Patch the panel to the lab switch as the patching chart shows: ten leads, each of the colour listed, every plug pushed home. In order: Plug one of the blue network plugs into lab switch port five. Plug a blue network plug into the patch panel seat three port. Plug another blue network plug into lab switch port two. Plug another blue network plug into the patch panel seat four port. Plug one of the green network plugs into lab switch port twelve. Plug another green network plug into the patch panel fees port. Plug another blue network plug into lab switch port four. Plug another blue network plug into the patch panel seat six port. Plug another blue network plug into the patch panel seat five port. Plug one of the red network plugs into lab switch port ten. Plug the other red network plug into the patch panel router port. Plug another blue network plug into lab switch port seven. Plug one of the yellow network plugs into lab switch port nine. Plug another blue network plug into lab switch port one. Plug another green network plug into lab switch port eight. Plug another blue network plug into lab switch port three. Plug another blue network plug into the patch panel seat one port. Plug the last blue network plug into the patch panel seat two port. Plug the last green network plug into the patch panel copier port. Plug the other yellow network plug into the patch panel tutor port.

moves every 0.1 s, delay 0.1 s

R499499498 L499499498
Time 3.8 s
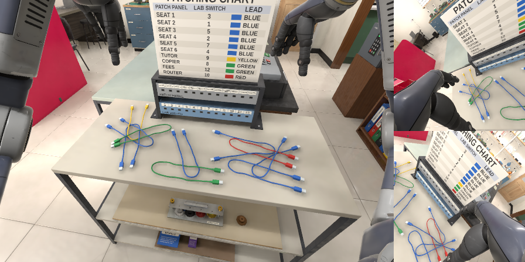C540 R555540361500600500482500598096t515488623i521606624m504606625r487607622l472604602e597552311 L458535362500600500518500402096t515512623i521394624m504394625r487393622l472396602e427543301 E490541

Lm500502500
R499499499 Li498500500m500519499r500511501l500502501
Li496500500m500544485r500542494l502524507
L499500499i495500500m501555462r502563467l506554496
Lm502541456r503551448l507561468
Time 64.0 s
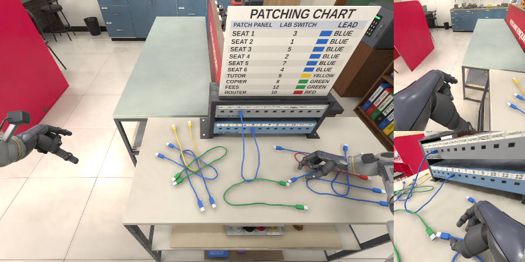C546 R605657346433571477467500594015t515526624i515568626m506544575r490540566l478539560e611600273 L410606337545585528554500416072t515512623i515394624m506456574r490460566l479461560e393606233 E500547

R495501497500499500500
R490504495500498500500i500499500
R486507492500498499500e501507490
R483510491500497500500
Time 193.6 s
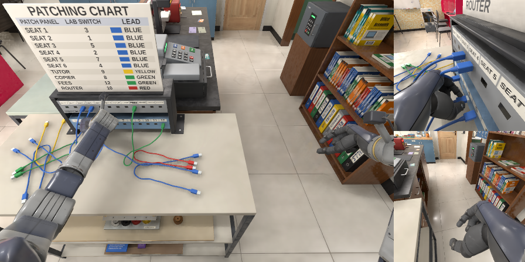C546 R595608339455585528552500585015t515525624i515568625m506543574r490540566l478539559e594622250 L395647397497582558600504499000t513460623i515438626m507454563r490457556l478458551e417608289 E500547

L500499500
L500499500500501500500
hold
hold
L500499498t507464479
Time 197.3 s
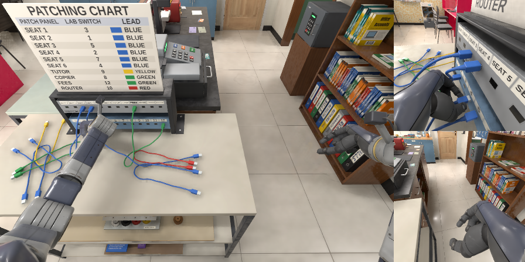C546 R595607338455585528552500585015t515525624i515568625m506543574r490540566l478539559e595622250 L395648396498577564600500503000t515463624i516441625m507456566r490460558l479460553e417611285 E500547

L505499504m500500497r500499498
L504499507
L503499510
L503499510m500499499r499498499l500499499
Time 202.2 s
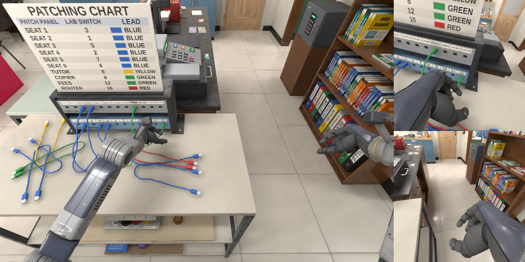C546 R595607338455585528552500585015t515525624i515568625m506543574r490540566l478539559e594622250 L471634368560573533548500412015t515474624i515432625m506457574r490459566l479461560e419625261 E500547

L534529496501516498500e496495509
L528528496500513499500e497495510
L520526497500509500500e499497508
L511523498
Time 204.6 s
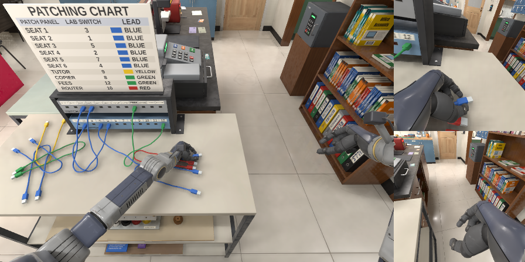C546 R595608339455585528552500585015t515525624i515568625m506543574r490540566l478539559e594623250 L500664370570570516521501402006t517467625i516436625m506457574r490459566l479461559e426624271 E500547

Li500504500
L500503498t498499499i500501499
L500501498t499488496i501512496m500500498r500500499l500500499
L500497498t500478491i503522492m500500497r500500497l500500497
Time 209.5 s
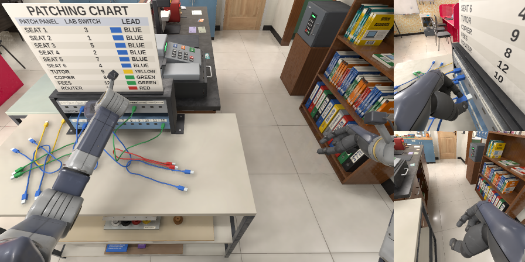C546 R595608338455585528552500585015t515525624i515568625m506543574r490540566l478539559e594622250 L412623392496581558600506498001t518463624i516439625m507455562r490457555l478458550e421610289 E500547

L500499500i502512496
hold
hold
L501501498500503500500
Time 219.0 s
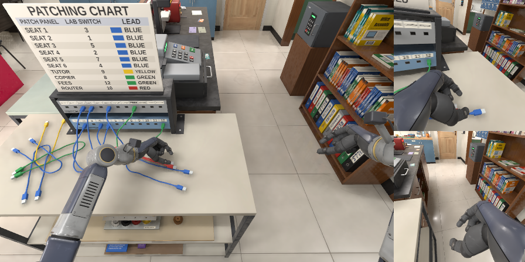C546 R595608338455585528552500585015t515525624i515568625m506543574r490540566l478539559e594622250 L477646354570571491488500401015t515474625i515432626m507457574r490460566l478461559e423627257 E500547

L508523496500504499500
L505519497500502500500e501501500
L502513498e499500500
L500507499
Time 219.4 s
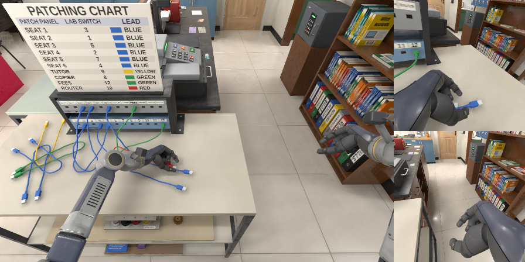C546 R595607338455585528553500585015t515525624i515568625m506543574r490540566l478539559e594622250 L480655352569571486481500402015t515474625i515432626m507457574r490460566l478461559e424628257 E500547

L500503499
hold
hold
hold
Le490495502
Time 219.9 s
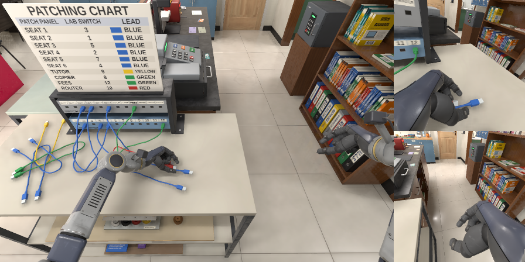C546 R595607338455585528552500585015t515525624i515568625m506543574r490540566l478539559e594622250 L480657352569571487481500402015t515474625i515432626m507457574r490460566l478461559e424628257 E500547

Le480491504
Le476488506
Le476486507
Le476484508
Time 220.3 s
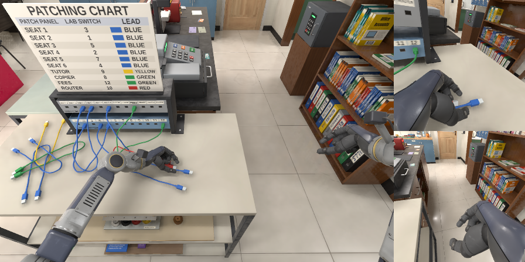C546 R595607338454585528552500585015t515525624i515568625m506543574r490540566l478539559e594622250 L480657352569571487481500402015t515474625i515432626m507457574r490460566l478461559e417624259 E500547

Le476482509
L500499499e477481511
Le483485509
hold
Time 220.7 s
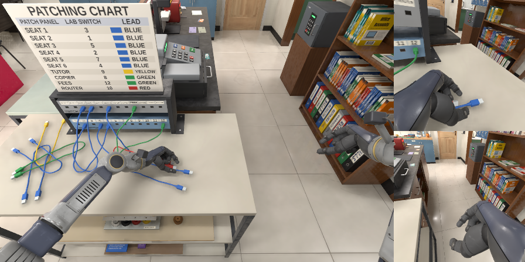C546 R595608338455585528552500585015t515525624i515568625m506543574r490540566l478539559e594622250 L480657352569571487481500402015t515474625i515432626m507457574r490460566l478461559e407617262 E500547

hold
hold
L505501498
L511504497
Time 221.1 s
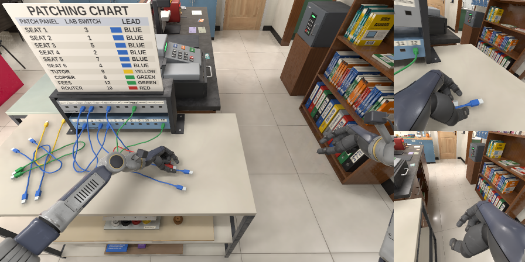C546 R595607338455585528552500585015t515525624i515568625m506543574r490540566l478539559e594622250 L481657352569571487481500402015t515474625i515432626m507457574r490460566l478461559e405615263 E500547

L518507495
L520510494500501500500t500499500i500501500e507503505
L517512495e507503505
L511512497t500494500i500505500e507503503
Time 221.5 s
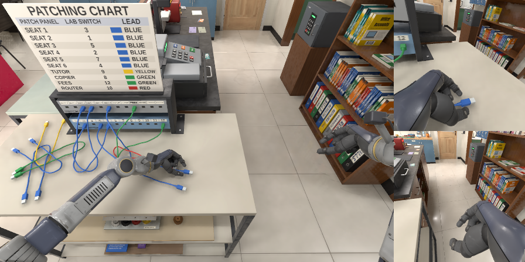C546 R595607338455585528552500585015t515525624i515568625m506543574r490540566l478539559e594622250 L488660351569571486480500402014t515474625i515433626m507457574r490460566l478461559e408617265 E500547

L506511497t499493500i500506500
L504512496i500507500l500500501
Lt500494500i501507500
Lt500494500i501507500
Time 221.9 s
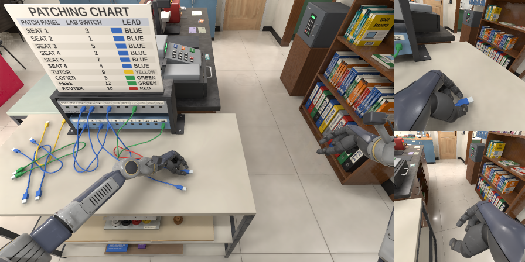C546 R595608339455585528552500585015t515525624i515568625m506543574r490540566l478539559e594623251 L490662352568572488480502402005t515468625i515439626m507457574r490460566l480461559e409617267 E500547

Lt500498499i500503499
Lt501488495i502513495m500500499r500500499l499500500
Lt502477491i504522490m500500497r500500497l499500498
Lt504470487i506529486
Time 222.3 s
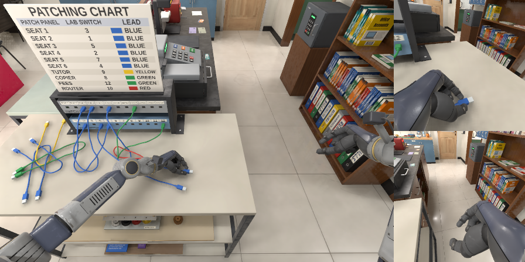C546 R595608339455585528552500585015t515525624i515568625m506543574r490540566l478539559e594623251 L490662352567573488480502402002t515466624i516442626m507457573r490460566l480460558e409617267 E500547

L502507494t503471487m500500497r500500497l499500498
L502505494m500500497r500500497l500500498
L502501494m500500497r500500497l500500498
L501498495t501478490i504520489m500500497r500500497l500500498
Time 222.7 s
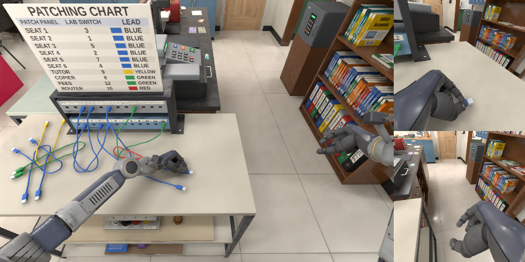C546 R595608339455585528552500585015t515525624i515568625m506543574r490540566l478539559e594623250 L490662351568572487480501402000t517460623i517449624m507456569r490460562l480460555e409617266 E500547

L501494496
L500490498t502477489m500500497r500500497l500500498
L500492499t501484493i502514493m500500497l500500498
Lt501492497i501507497m500500497r500499498
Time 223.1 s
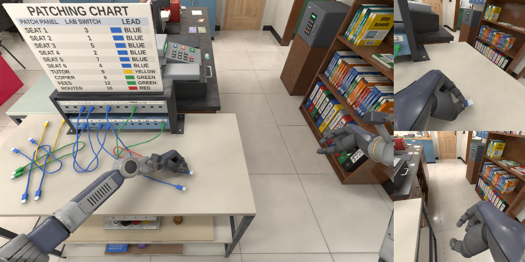C546 R595608338455585528552500585015t515525624i515568625m506543574r490540566l478539559e594623250 L491659350569571486480500402000t515459623i517449624m507456566r491460559l479460553e408617265 E500547

Lm500499498l500499499
L499499499m500499498r499499499
L499500499r499499499l500499499
L499505500
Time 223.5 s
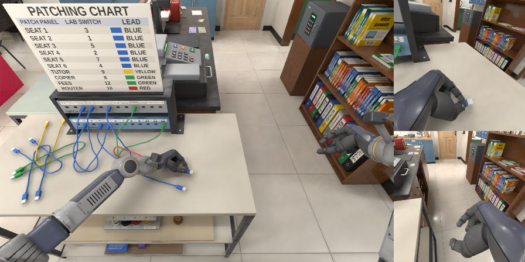C546 R595608338455585528552500585015t515525624i515568625m506543574r490540566l478539559e594623250 L491659350569571486480500402000t516460623i517448624m507455563r490459557l479459552e408617266 E500547

L499510501t500493497i501507497
L498510501t500498499i500502499m500500502r500500501l500500501
L499511499500501500500t500507501i499492501m500500505r500501503l500501504
L499511499t499514502i498485502m500502508r500501508l500502508
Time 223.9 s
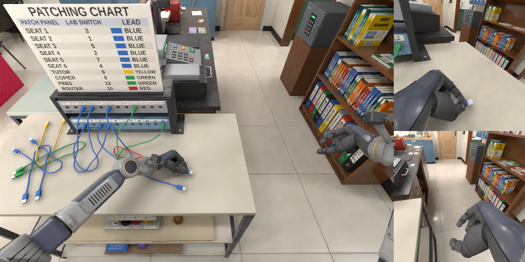C546 R595608339455585528552500585015t515525624i515568625m506543574r490540566l478539559e594623251 L490661352569571487480501402000t516460623i517448624m507455564r490459557l479459550e409617266 E500547

Lt499514502i498484502m499501508
Ll499501505
L500500498t499505500i500496500r500500502l500500502
L499494497t499504500i500497500m500500502r500500502l500500502e496497501
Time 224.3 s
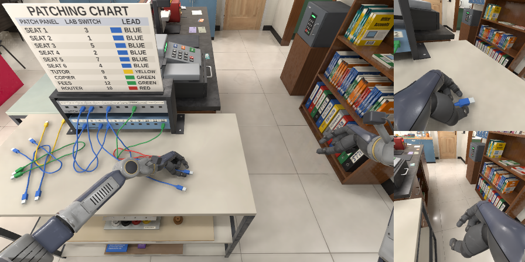C546 R595608338455585528552500585015t515525624i515568625m506543574r490540566l478539559e594622250 L490663351569571486480500402012t516472624i515434625m506456573r490460565l479461558e410618265 E500547

L497487498t498504500i499497500e493495502
L488484502t499501500i499499500e491494500
L480485504t500499500e491494498
L478488504i500501500e492494498
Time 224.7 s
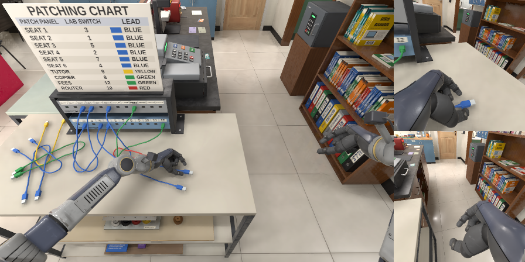C546 R595607338454585528553500585015t515525624i515568625m506543574r490540566l478539559e594622250 L486658352569571486480500402017t515476624i515431625m506456574r490460566l479461560e407616266 E500547

L482492503
L490496501
L497498499
hold
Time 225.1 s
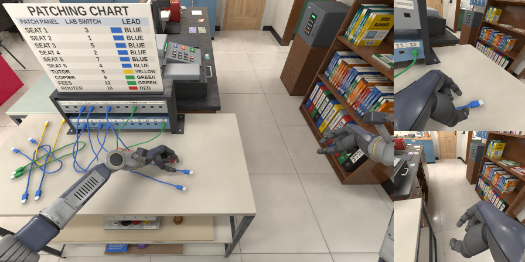C546 R595608338455585528552500585015t515525624i515568625m506543574r490540566l478539559e594622250 L481656353569571486479500402016t515475624i515432625m506457574r490460566l479461560e405614265 E500547

hold
L505502498
L511506496
L517510494500501500500
L521512493500502500500t500499500i500501500
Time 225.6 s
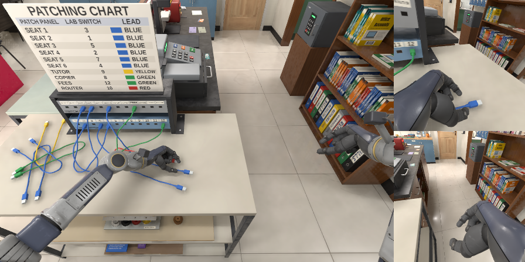C546 R595608338455585528552500585015t515525624i515568625m506543574r490540566l478539559e594622250 L483657352569571486480500402016t515475624i515432625m506457574r490460566l479461560e406615265 E500547

L517513494t501495499i501506499m500500499r500500499l500500499
L511513495t500497500i500504500m500500501r500499500
L505510497t500496500i500505500m500500501e503502502
L503507498i500503500m500500501
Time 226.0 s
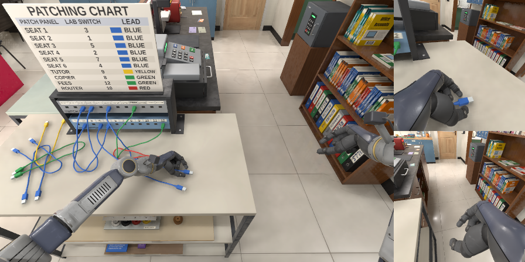C546 R595608338455585528552500585015t515525624i515568625m506543574r490540566l478539559e594622250 L490663350569571484478500403010t515471624i516435625m506457574r490460566l479461559e409618265 E500547

L501504499t499497500i500505500
Lt498496500i500505500r500501500
L500504498t498496500i500505500
Lt498496500i500506500
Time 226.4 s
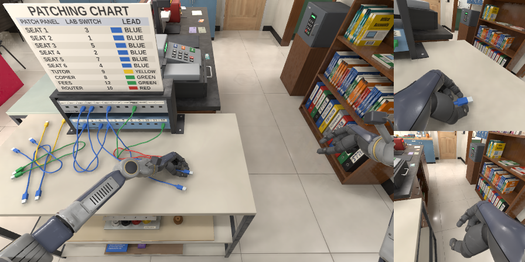C546 R595607338455585528553500585015t515525624i515568625m506543574r490540566l478539559e594622251 L491663351569570485478501402006t517469624i516439626m506457575r490459566l479461559e410618266 E500547

Lt498495500i500506500l500500501
Lt498498499i500504499
L501503497t500488496i502513495m500500498r500499498l500500499
L501501498t501478491i504523489m500500497r500500497l501500497
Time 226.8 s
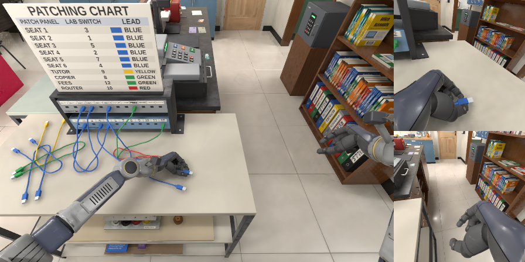C546 R595607339455585528552500585015t515525624i515568625m506543574r490540566l478539559e594622251 L490663351570570485478501402003t516467625i516441627m506457575r490460566l479461560e410618266 E500547

L500497498t502471487i505529485m500500497r500500497
L500493498i505528486m500500497r500500497l501499497
L500489499t501479492i502521491m500500497r500500497
L500488500t501488496i501513495m500500497r500500497l501500498
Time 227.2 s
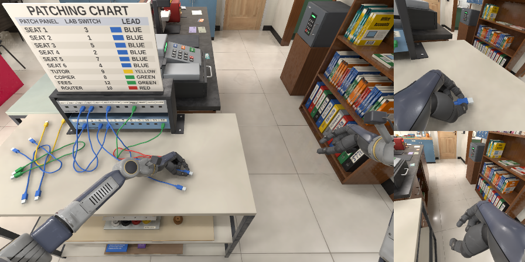C546 R595607338455585528552500585015t515525624i515568625m506543574r490540566l478539559e594622250 L491662350569571484478500402001t516465624i517443626m506457571r490460563l479461557e409617266 E500547

L499492500m500500497r500500497l500500498
L500497499t502487496i496514494m500500497l500500498
Li501515495m500500497r500499497l500500498
hold
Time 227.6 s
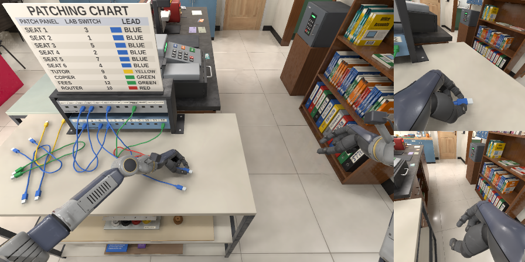C546 R595607338455585528552500585015t515525624i515568625m506543574r490540566l478539559e594622250 L491659350569571484478500402002t514466624i516443626m506456567r490460559l479460554e408616266 E500547

Lt502486496m500500497l500499498
L499499499
L497495500500497500500m500499498r499499499
L494489501500494500500
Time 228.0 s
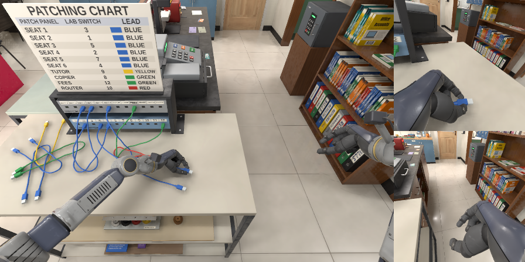C546 R595607338455585528552500585015t515525624i515568625m506543574r490540566l478539559e594622250 L491659350569571484478500402002t514467624i516443626m506456564r490459557l479460552e408616266 E500547

L487482502500489500500m500499499r500499499l500499499
L480476504500485501500e490496487
L475473505499483501500t503484495i503515494r500498499e493499485
L472474507499482501500t503481493i503518492e499505483
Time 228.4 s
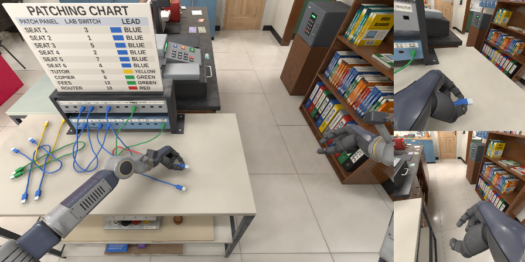C546 R595608338454585528552500585015t515525624i515568625m506543574r490540566l478539559e594622250 L486652352570571495493500400003t514467624i516443626m506455563r490458556l478459551e405616262 E500547

L472474509499481501500t502484495i502515494
L474473511499481501500t502481494i503518493
L474473510500482500500t503478492i504521491
L474472509500482500500t504476491i505523490
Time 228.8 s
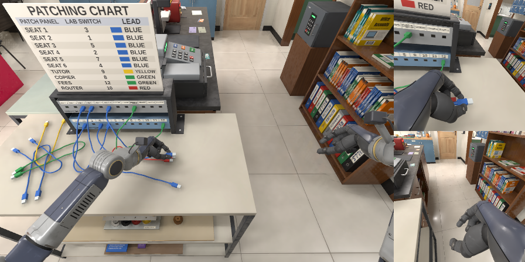C546 R595607338455585528552500585015t515525624i515568625m506543574r490540566l478539559e595622250 L474640357568572514522498402002t514466624i516443626m506455563r490457556l478458550e407619256 E500547

L473471508499481501500t503478492i504522491
L474471507499481501500t504476491i505524489e503500508
L474472507499481501500t504473489i505526487e500497511
L473474508499481501500t505471487i506528485e499496514
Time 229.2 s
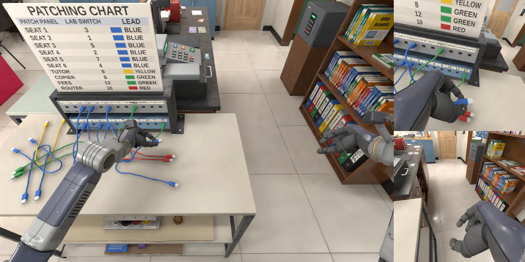C546 R595607338455585528552500585015t515525624i515568625m506543574r490540566l478539559e594622250 L462628361561573532548498412002t514466624i516443626m506455563r490457556l478458550e410621256 E500547

L471480510499482500500t504471487e499496515
L470485511500482500500i505528486e498495514
L468489511500481501500t503478492i504522491e498494514
L467492511499481501500t502487496i502514495m500500499e499494514
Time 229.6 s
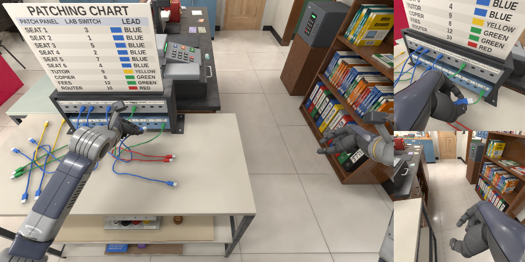C546 R595607338455585528553500585015t515525624i515568625m506543574r490540566l478539559e594622250 L448619366549573547571497429001t514466624i516443625m506455563r490457556l478458550e409619262 E500547

L466494512499481500500t503487496e499494515
L466496513499481500500e498493515
L466498513499481500500e499492515
L466500512499481500500e500492515
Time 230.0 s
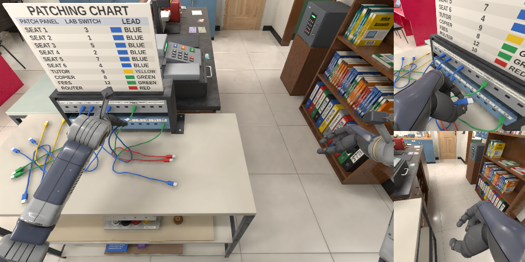C546 R595607338455585528553500585015t515525624i515568625m506543574r490540566l478539559e594622250 L433616373534574558588496453002t515466624i516443626m507455562r490457556l478458550e408616268 E500547

L466501512499481500500e499492516
L466500513499482500500e499490518
L465498513499482500500e500488519
L466498513499481500500e501487520
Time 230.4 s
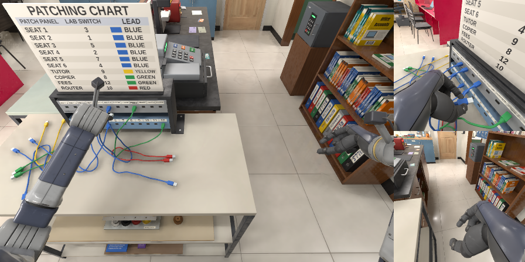C546 R595607338455585528553500585015t515525624i515568625m506543574r490540566l478539559e594622250 L417617379517575564598495479002t515466624i516443626m507455562r490457556l478458550e408612275 E500547

L471501515500482501500e503486522
L478505517500485500500t501485495i503516494m500500501
L487510519500489500500t500485495
L494512519500492500500t501482494i504519492
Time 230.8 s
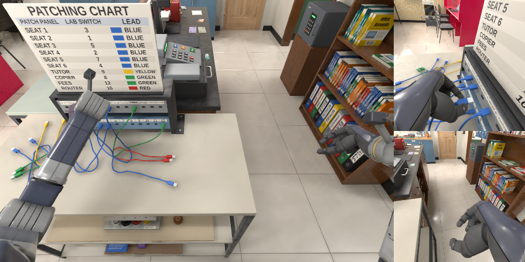C546 R595608338455585528552500585015t515525624i515568625m506543574r490540566l478539559e594623250 L404618386500576565600495505002t516466624i516443626m507455562r490457556l478458550e409607284 E500547

L499509514t501479492i503522490
L500506509500498500500t502476491i503524489
Lt504478492i499521490
Lt507487496i497513495m500500499
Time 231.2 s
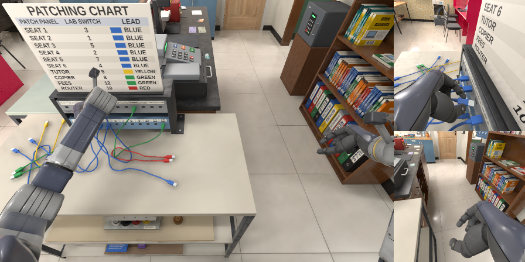C546 R595608338455585528552500585015t515525624i515568625m506543574r490540566l478539559e594623250 L402622393495576565599495513000t511465624i522444626m507455563r490457556l478458550e413604290 E500547

L500499499i502513495
hold
Lt503485495
hold
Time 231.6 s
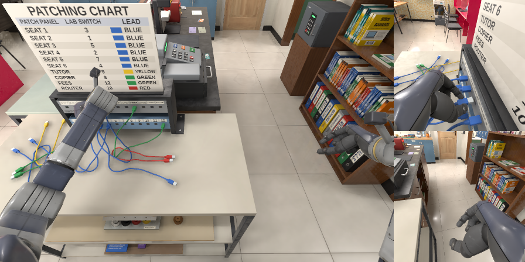C546 R595608338455585528552500585015t515525624i515568625m506543574r490540566l478539559e594623250 L402622393495576565599495513003t516467624i516443626m507455562r490457556l478458550e413604290 E500547

hold
Lt500486496
hold
hold
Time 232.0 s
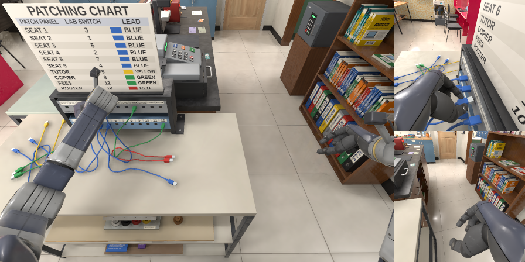C546 R595608338455585528552500585015t515525624i515568625m506543574r490540566l478539559e594623250 L402622393495576565599495513003t516466624i516443626m507455562r490457556l478458550e413604290 E500547

hold
hold
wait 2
L501499498498504502500
L503499497496508504500
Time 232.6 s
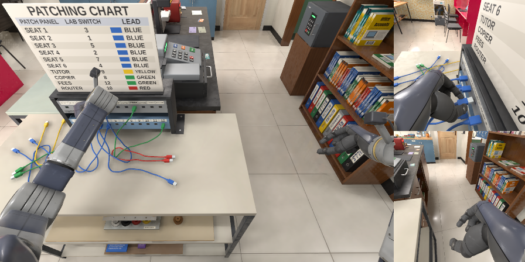C546 R595608338455585528552500585015t515525624i515568625m506543574r490540566l478539559e594623250 L402622393495576565599495513003t515467625i516443626m507455562r490457556l478458550e413604290 E500547

L502499499497506503500
L501499502
hold
hold
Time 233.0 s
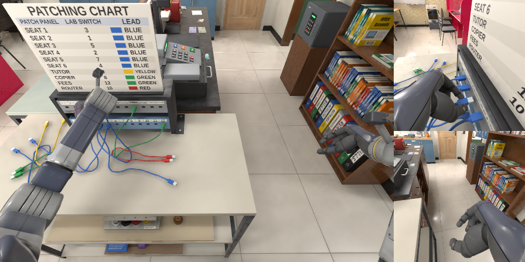C546 R595608338455585528552500585015t515525624i515568625m506543574r490540566l478539559e594623250 L403622393497578562600499506003t515467625i516443626m507455562r490457556l478458550e412603290 E500547

hold
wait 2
L499500500
hold
L500499502
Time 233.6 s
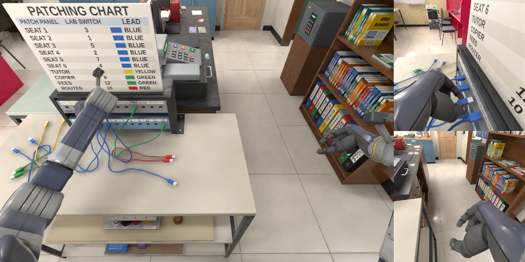C546 R595608338455585528552500585015t515525624i515568625m506543574r490540566l478539559e594623250 L403622394497578562600499506003t515467625i516443626m507455562r490457556l478458550e412603290 E500547

L500499503t500485495
hold
hold
hold
